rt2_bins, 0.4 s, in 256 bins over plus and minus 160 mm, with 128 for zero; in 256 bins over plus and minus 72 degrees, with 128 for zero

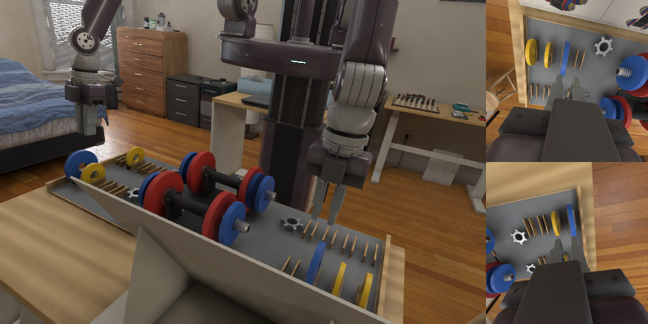R 514 -371 166, 13 0 -99, 0 -100 0, 18. L 519 279 166, 7 0 -100, 0 -100 0, 18. Base. Camera 979 330 455, -81 -39 -43, -47 88 9

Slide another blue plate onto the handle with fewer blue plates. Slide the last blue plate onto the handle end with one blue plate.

0 130 120 124 128 127 128 207 132 133 124 128 127 128 207 128 128 128
